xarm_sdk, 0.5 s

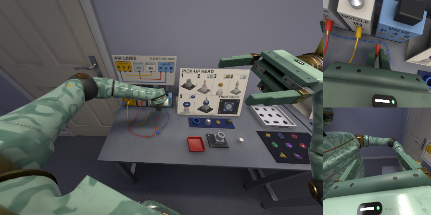R 396 -45 452, -43 90 -7, 89 44 11, 110. L 616 223 61, 48 16 -86, 32 -95 0, 12. Base. Camera 152 29 569, 65 25 -71, 36 -93 0
right.set_servo_cartesian([395.6, -45.4, 452.1, 122.7, -82.8, 173.1])
right.set_gripper_position(850)
left.set_servo_cartesian([615.6, 223.4, 61.2, 179.7, -30.7, 19.0])
left.set_gripper_position(93)
base.move(0.0, 0.0, 0.0)

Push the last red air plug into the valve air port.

right.set_servo_cartesian([395.4, -45.1, 452.2, 122.8, -82.7, 173.1])
left.set_servo_cartesian([626.1, 223.9, 60.1, 179.7, -31.2, 19.0])
left.set_gripper_position(4)
base.move(0.1, 0.0, 0.0)
